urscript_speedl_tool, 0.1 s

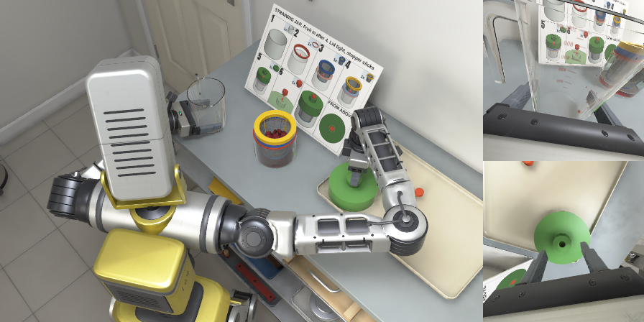R 232 1116 753, 0 100 0, -27 0 -96, 64. L -180 1183 1039, 89 26 37, 38 0 -93, 100. Base. Camera 1229, -6 81 58, 100 7 0

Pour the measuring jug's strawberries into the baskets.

speedl(in_tool([0.000, 0.000, 0.000, 0.00, 0.00, 0.00]), a=5) # right
rq_move(106) # right
speedl(in_tool([-0.010, -0.003, 0.002, 0.00, 0.00, 0.00]), a=5) # left
rq_move(58) # left
set_base([0.000, 0.000, 0.00])
